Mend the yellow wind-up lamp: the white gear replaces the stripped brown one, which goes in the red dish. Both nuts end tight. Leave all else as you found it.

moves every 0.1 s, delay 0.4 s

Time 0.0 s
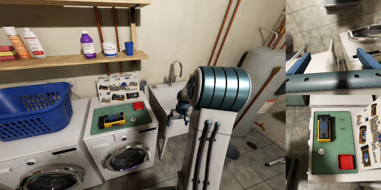C535 R560644367500600500400500491110e542531300

hold
B505500504
B517500514
B533501528
B546502540
R498501502 B554502547
B556502547
B552502543
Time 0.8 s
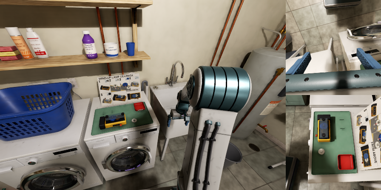C535 R560643368500600500400500491110e543531299

B542502536
B528501523
R501499498
R502499498
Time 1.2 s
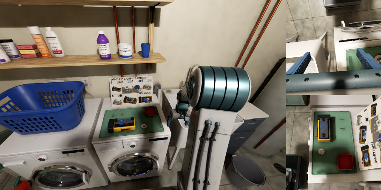C535 R560644367500600500400500491110e543531297

hold
hold
hold
hold
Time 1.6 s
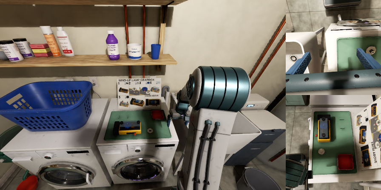C535 R560644367500600500400500491110e542531300

R499500500500502500460
R490500503500514500460
R480499506500529500460
R465499510500543500468
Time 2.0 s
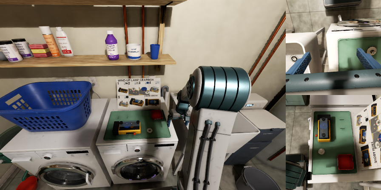C535 R560644367500600500400500491110e542531300

R453499513500553500500
R445499515500557500500
R444499516500558500500
R443500516500559501500
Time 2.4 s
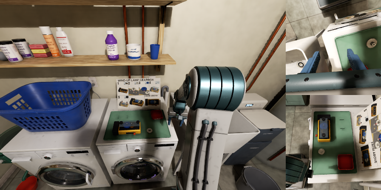C535 R555643369500600500402500519050e540531300

R443501516500559501500
R444501516500559500500
R445501516500558500500
R447503515500554500500
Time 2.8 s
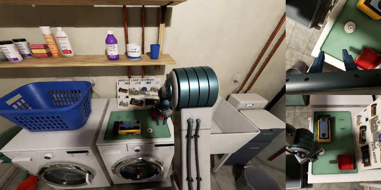C535 R532643375501600500447501585042e530532303

R451505514501548500500
R464506510501537500500
R477507507500525501500
R490504503500513501500
